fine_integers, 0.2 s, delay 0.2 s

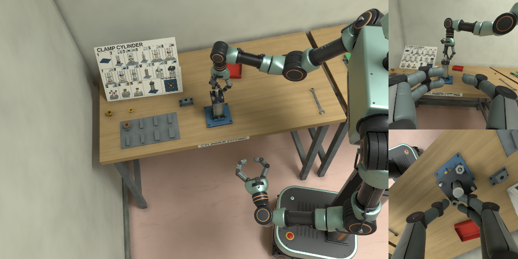R 603 -279 1044, 0 0 -100, 97 -25 0, 14, tips 0 -16 146, 12 15 147, -12 15 146. L 422 94 1080, 37 -92 11, -93 -37 0, 29, tips 0 24 129, 12 -23 131, -12 -23 131. Base. Camera 395 754 2317, 19 -52 -84, -97 -21 -9
60260,-27905,104437,-24767,-19286,-22,1419,0,-1601,14587,1152,1513,14664,-1151,1544,14638,42173,9431,108046,13889,-9406,15432,2927,0,2353,12919,1151,-2298,13064,-1151,-2270,13051,0,0,0

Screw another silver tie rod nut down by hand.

60269,-27904,104453,-24808,-19236,-18,179,0,-801,14591,1152,865,14671,-1152,949,14641,42177,9435,108046,13887,-9413,15438,2898,0,2364,12917,1152,-2243,13082,-1152,-2258,13010,-5,-2,0
